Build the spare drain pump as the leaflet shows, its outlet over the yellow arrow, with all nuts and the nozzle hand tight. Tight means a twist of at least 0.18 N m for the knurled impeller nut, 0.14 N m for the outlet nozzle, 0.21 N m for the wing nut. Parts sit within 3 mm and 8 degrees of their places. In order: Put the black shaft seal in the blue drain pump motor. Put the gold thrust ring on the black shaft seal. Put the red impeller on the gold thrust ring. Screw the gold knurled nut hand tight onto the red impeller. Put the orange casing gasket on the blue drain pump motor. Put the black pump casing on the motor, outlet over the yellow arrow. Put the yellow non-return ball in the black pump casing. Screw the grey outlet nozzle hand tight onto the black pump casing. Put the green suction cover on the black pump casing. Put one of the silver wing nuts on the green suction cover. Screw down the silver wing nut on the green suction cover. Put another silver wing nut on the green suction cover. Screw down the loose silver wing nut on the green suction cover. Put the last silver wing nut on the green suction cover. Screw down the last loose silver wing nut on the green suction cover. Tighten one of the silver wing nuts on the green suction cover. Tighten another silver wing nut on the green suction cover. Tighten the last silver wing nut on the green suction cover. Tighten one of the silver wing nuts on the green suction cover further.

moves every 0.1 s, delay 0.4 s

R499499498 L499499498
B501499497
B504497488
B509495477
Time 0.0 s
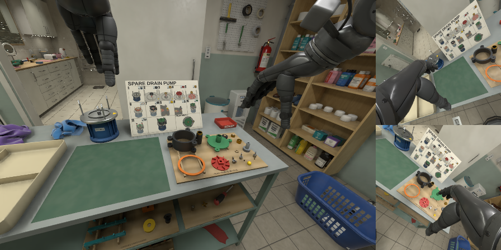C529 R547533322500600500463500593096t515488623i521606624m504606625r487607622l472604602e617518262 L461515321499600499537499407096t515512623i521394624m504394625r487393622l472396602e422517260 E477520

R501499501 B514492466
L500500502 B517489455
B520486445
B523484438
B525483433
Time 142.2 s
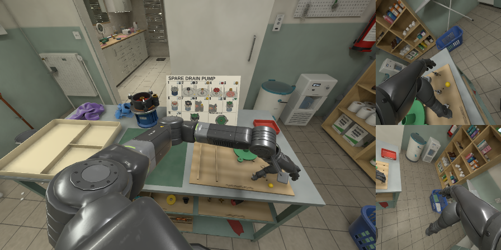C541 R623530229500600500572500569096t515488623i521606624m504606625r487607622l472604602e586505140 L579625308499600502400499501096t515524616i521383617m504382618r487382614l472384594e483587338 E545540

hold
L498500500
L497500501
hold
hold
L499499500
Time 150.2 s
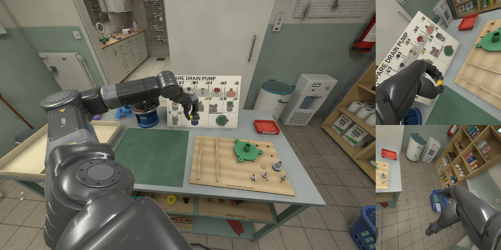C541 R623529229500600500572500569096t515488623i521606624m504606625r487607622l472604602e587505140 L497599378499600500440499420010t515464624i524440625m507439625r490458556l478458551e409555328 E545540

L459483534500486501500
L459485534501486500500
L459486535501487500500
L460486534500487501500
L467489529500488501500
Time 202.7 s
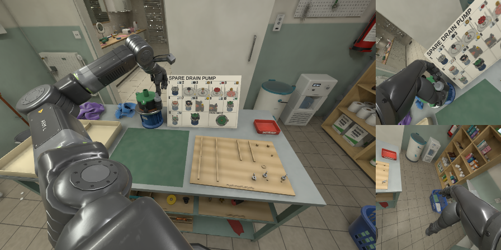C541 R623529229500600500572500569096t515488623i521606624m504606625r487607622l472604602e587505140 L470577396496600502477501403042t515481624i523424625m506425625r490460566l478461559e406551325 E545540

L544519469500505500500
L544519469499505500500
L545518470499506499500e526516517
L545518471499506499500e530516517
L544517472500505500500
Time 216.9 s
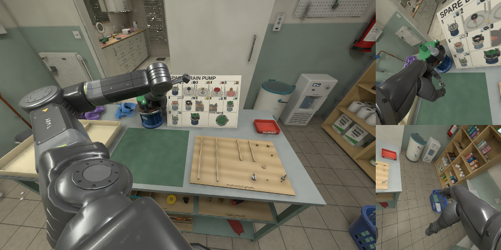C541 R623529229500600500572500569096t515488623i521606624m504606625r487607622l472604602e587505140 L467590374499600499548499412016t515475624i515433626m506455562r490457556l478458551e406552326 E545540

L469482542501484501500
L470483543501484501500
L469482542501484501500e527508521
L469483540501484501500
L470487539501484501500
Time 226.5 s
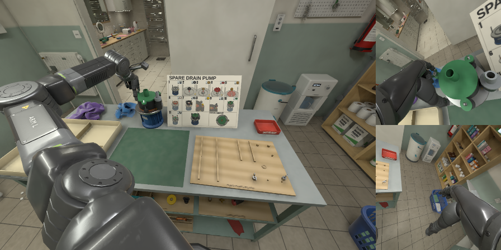C541 R624529229500600500572500569096t515488623i521606624m504606625r487607622l472604602e587505140 L431590414499600500512500401060t515502624i512398624m506457574r490460566l478461560e401545319 E545540

L488499494i499509502
L486499499i499508501
L486499504i498505501
L489500509
L494500513i497499500
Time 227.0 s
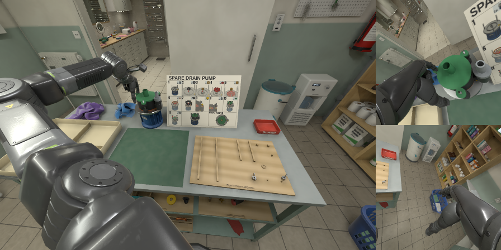C541 R624529229500600500572500569096t515488623i521606624m504606625r487607622l472604602e587505140 L430590409499600500511500401058t515502624i518402625m506457574r490460566l478461560e397541314 E545540

L500500515i497497499
L506500514i497495499
L512500512i498493499
L515501508i499492498
L518501502i501493498
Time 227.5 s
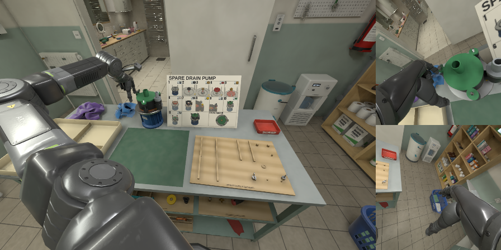C541 R623529229500600500572500569096t515488623i521606624m504606625r487607622l472604602e587505140 L425590412499600500511500401054t515502624i516411627m506457574r490460566l478461560e397542314 E545540

L518500496i502495499
L516499490i503497500
L511499486i504501501
L505499485i504504502
L499498485i503507502
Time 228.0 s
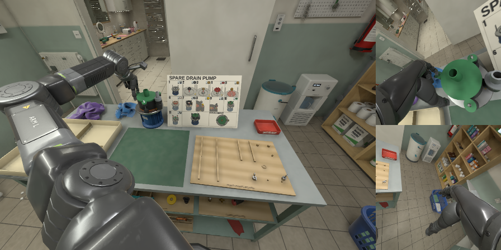C541 R624529229500600500572500569096t515488623i521606624m504606625r487607622l472604602e587505140 L430590416499600500512500401058t515502624i512402624m506457574r490460566l478461560e401545319 E545540

L493499488i501508502
L488499492i500510502
L486499498i499509502
L486499504
L489500509
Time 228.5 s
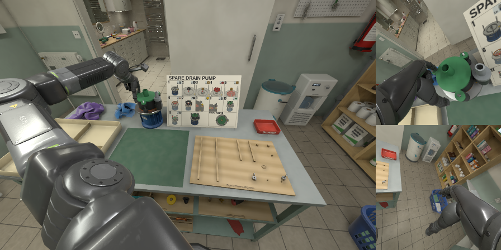C541 R624529229500600500572500569096t515488623i521606624m504606625r487607622l472604602e587505139 L431590409499600500511500401060t515502624i517398624m506457574r490460566l478461560e398542315 E545540

L494500513i498499499
L500500514i497497499
L505501514i497495498
L511501512i497492498
L516501508i498491498
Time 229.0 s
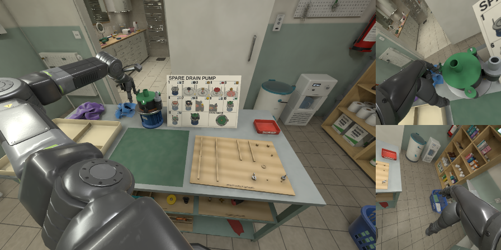C541 R623529229500600500572500569096t515488623i521606624m504606625r487607622l472604602e587505140 L425590411499600500511500401054t515502624i518410627m506457574r490460566l478461560e397541313 E545540

L518500501i500492499
L518500495i501494500
L515499490i503497500
L512499488i504501501
L508499491i504505502
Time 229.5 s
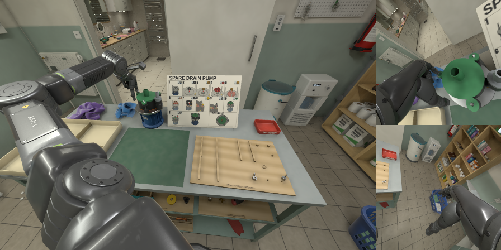C541 R624529229500600500572500569096t515488623i521606624m504606625r487607622l472604602e587505140 L428590416499600500512500401057t515502624i512405625m506457574r490460566l478461560e401545319 E545540

Li503508502
Li502509502
Li501509502
Li500508502
Li499507501
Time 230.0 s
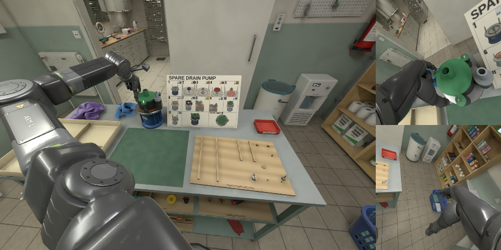C541 R624529229500600500572500569096t515488623i521606624m504606625r487607622l472604602e587505140 L432590412499600500512500401061t515502624i515397624m506457574r490460566l478461560e400543317 E545540

Li499506501
L502493499
L502478498
L505462496i499504500
L512455490i498502500e502506504
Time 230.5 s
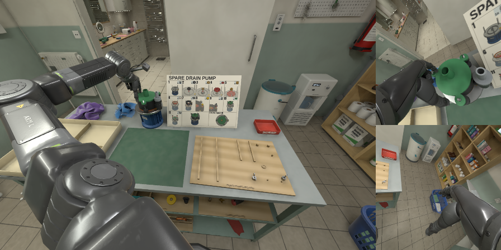C541 R623529229500600500572500569096t515488623i521606624m504606625r487607622l472604602e587505140 L433590412499600500511500401057t515502624i516405626m506457574r490460566l478461560e399543317 E545540

L524461483500501501500i499497499
L536479476500502501500i500495499
L543497471500503500500
L546507470499503500500
L545513470499503500500
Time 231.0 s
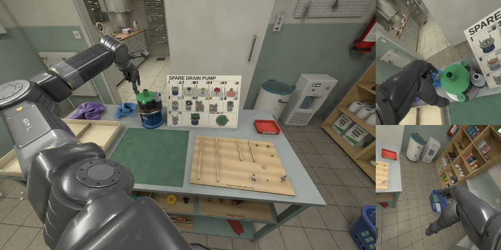C541 R624529229500600500572500569096t515488623i521606624m504606625r487607622l472604602e587506140 L436575409499600500511500401055t515502624i515409626m506457574r490460566l478461560e400545318 E545540

L545515469499503500500
L542515469500503500500
L544514468500503500500
L545514469499503500500
L545513471
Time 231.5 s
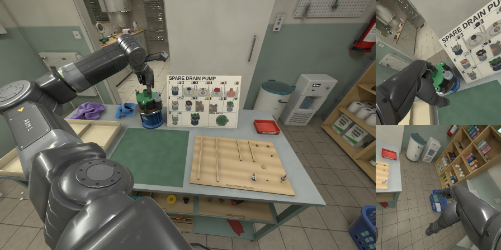C541 R623529229500600500572500569096t515488623i521606624m504606625r487607622l472604602e587505140 L458576393498600500506500400057t515502624i515404625m506457574r490460566l478461560e400545319 E545540

L545513471499502500500
L545514471499503500500
L544514471500503500500
L545514470500503500500
L544514471500503500500
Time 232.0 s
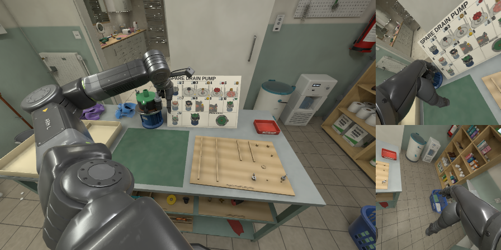C541 R623529229500600500572500569096t515488623i521606624m504606625r487607622l472604602e587505140 L481584376498600500502500400057t515502624i515404625m506457574r490460566l478461560e407552326 E545540

L545515470499503500500e545521519
L545516469499503500500e545510517
L544515469500503500500e545502515
L544514469500503500500e546497514
L543513470500502500500e549494511
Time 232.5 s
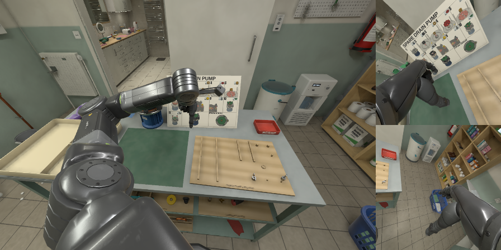C541 R623529229500600500572500569096t515488623i521606624m504606625r487607622l472604602e587505140 L505592360499600500496500400057t515502624i515404625m506457574r490460566l478461560e426567339 E545540

L543513470499502500500e550491508
L544513470499503500500e551486505
L544513470500503500500e552482502
L545514469500503499500e553481498
L545514469500503499500e554480493
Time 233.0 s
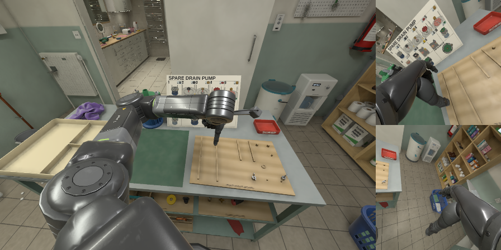C541 R623529229500600500572500569096t515488623i521606624m504606625r487607622l472604602e586505140 L528600343498600500492500400057t515502624i515404625m506457574r490460566l478461560e451568346 E545540

L544514469500503500500e554477489
L540517471499503500500e549477486
L533525476e541487485
L524531482500501499500e531503487
L513530490500501499500e519512491
